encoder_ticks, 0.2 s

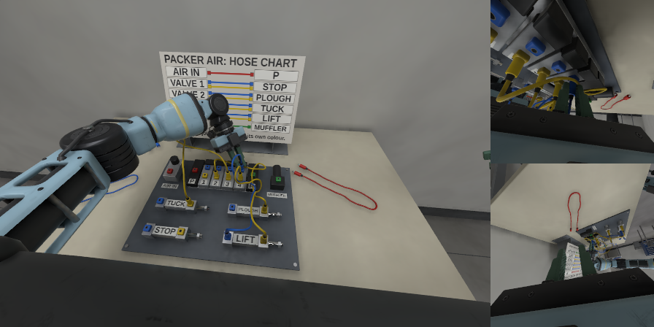R joints 103 84 -71 75 134 -88 -77, 463 -519 252, 26 70 -67, -94 34 0, 25. L joints 102 15 -88 52 119 -89 -101, 544 59 74, -44 -43 -79, 70 -71 0, 12. Torso joints 436. Base. Head 5 50. Camera 173 7 522, 64 6 -76, 9 -100 0
3224,3009,1236,2897,3571,1046,1168,25,3204,2220,1046,2642,3405,1038,902,12,436,0,0,2048,2109,2615

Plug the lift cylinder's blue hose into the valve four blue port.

3225,3005,1236,2892,3569,1044,1169,25,3196,2214,1042,2631,3397,1043,895,0,435,0,0,2048,2109,2615
